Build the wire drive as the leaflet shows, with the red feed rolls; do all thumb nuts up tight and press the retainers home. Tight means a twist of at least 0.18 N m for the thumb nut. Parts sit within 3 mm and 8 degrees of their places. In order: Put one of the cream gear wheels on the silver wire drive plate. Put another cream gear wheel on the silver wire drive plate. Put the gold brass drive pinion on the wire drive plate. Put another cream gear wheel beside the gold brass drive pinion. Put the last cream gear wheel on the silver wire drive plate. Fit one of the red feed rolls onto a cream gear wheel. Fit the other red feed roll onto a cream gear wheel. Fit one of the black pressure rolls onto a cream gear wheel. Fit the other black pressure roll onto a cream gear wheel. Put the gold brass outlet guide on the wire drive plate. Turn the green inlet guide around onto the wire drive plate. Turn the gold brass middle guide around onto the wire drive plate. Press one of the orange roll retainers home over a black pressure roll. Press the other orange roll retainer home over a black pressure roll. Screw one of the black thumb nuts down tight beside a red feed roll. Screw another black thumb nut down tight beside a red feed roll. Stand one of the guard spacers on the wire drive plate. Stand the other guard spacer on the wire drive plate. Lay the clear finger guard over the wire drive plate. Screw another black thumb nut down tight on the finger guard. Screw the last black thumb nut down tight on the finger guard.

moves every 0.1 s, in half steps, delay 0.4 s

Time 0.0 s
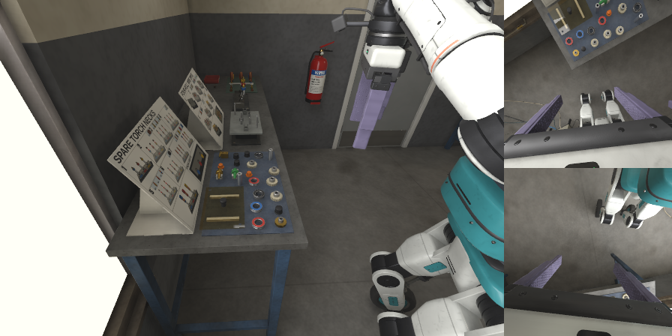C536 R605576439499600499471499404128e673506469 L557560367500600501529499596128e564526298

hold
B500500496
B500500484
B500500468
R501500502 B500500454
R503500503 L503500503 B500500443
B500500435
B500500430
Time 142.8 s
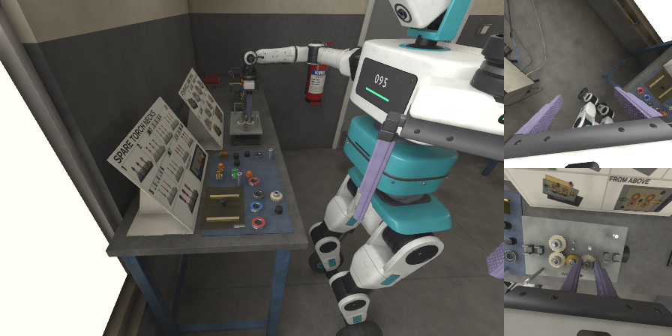C536 R496616521500600501499499600030e571546529 L548559294499600500416499555128e607525260

R496468457
R495480437
R494492423
R493500413e470500491
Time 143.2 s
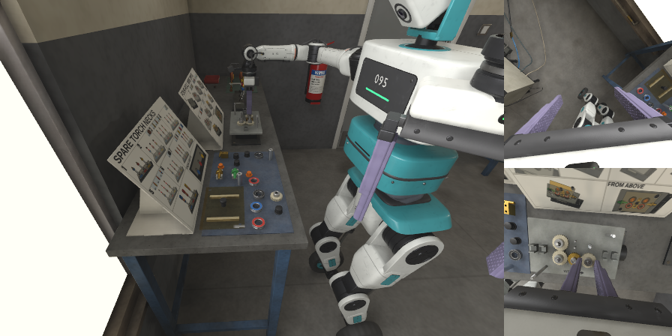C536 R496610520500600501499499600030e571545529 L548559294499600500416499555128e607525260

R492500405500498500500
R497500402
R503504399
R511508400
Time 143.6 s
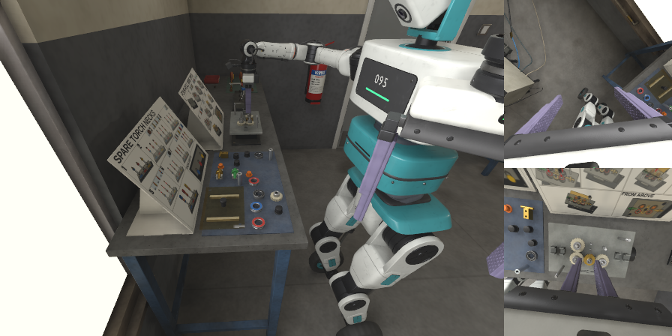C536 R495606508500600502499498600030e567546528 L548559294499600500416499555128e607525260

R520510401499498498500
R525512402
R525514402
R527512400
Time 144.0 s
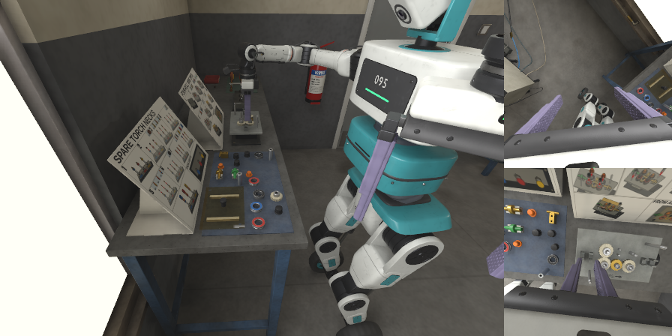C536 R494606486500600502498498600030e559547524 L548559294499600500416499555128e607525260

R527508400497498500504
R527508400
R527512403e448510452
R526514406
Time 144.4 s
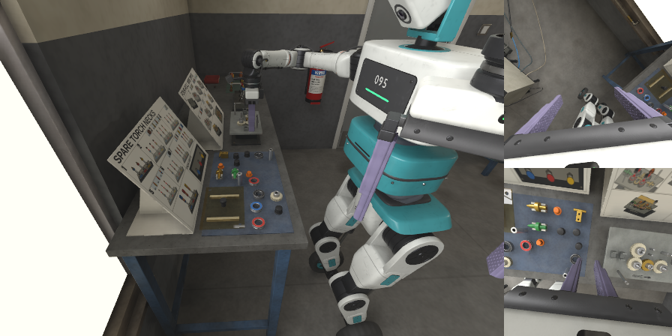C536 R499609465500600502498498600030e550550519 L548559294499600500416499555128e607525260

R525514407
R526512406500498500500
R528512405
R528510405500498500503
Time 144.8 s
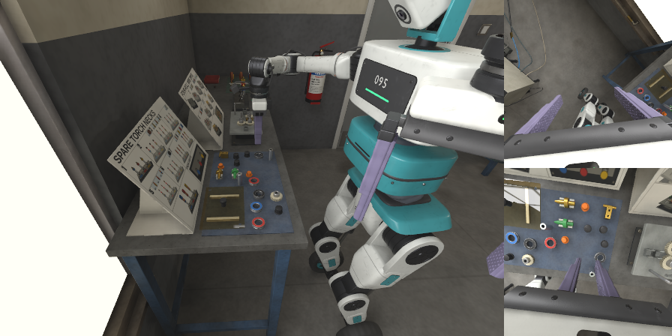C536 R505611443500600502497498600034e539553510 L548559294499600500416500555128e607526260

R528510405
R525510407
R523512414
R522516425497500500503
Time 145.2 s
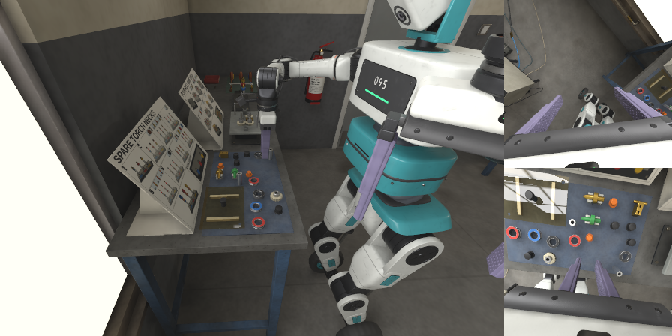C536 R511614423500600502496498600034e528557495 L548559294499600500416499555128e607526260

R519522438497498500496
R512538461
R506550482
R503548495
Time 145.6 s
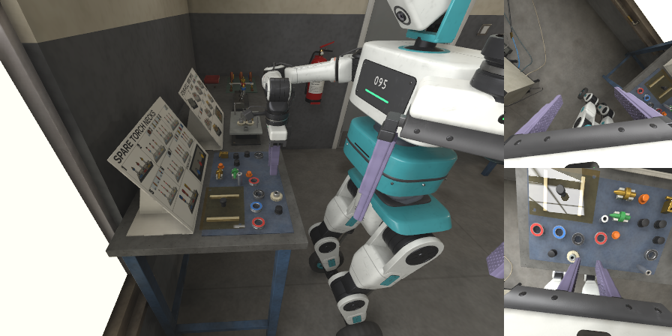C536 R517616403500600502496498600037e521559477 L548559294499600499416500555128e607526260

R502540499
R500532500
R498528501
R498522501
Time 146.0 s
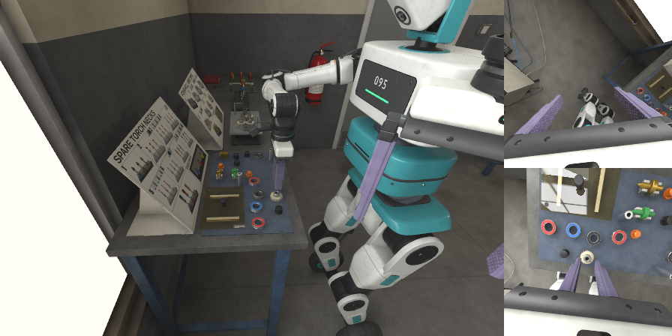C536 R520624394501600502495498600033e520564468 L548559294499600500416499555128e607526260

R500516500
hold
R500502500
R500500500500500500494
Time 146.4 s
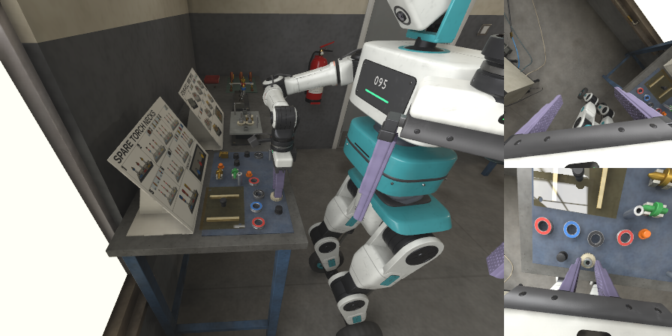C536 R520631393500600501495499600033e521567469 L548559294499600500416499555128e607526260

hold
hold
hold
R500500500500500500494
hold
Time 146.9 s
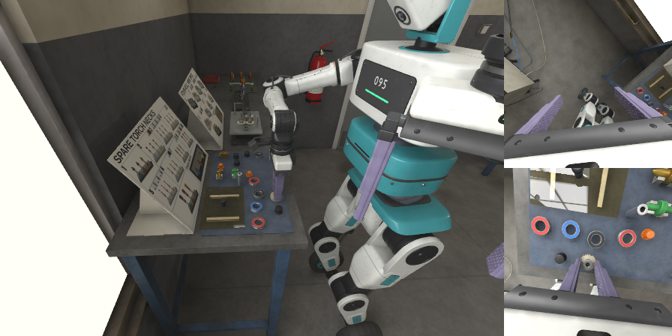C536 R520633393500600501495499600033e521569469 L548559294499600500416499555128e607526260

R500500500500500500494
hold
R500500500500500500494
hold
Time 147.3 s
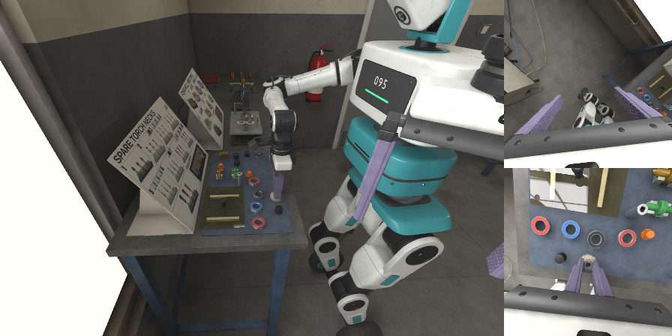C536 R520633393500600501495499600022e521569469 L548559294499600500416499555128e607526260

hold
R500494500
R500486500
R498476501
R498466501
R499450498
R498438501
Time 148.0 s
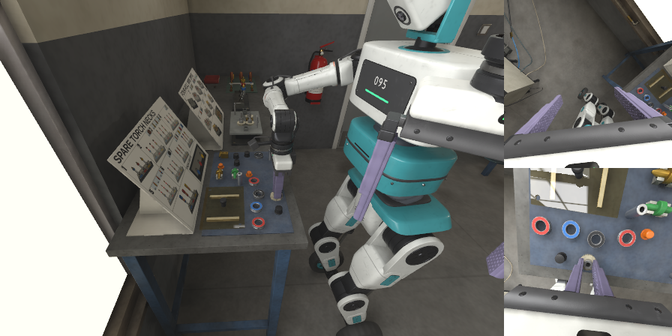C536 R520633393500600501495499600021e521568469 L548559294499600500416499555128e607526260

R495434517
R490436542
R480454570
R471476588
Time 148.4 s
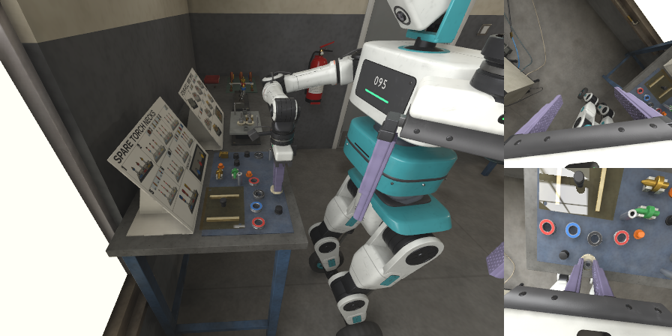C536 R520624394500600501495499600021e520565469 L548559294499600500416499555128e607526260

R469488595
R471490594
R472488592
R471488594e544480573
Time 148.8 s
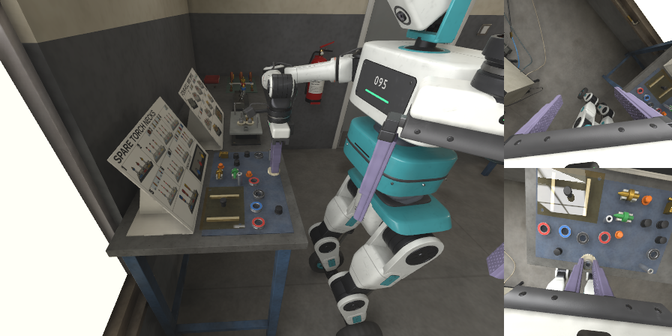C536 R517612405500600501495499600021e520558477 L548559294499600500416499555128e607526260

R470490597e547478570
R470490597
R471488594
R471486594
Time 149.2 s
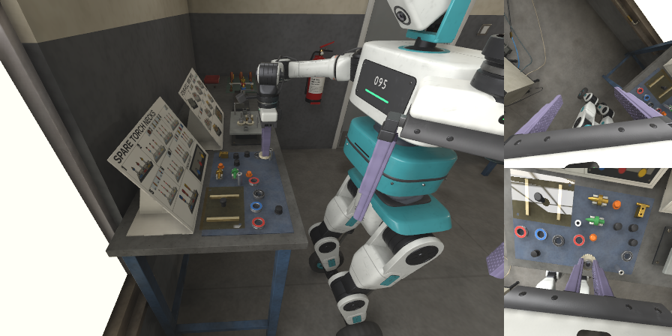C536 R510610425500600501495499600021e528556495 L548559294499600500416499555128e607526260

R472490595
R472490595
R474490594
R474488594
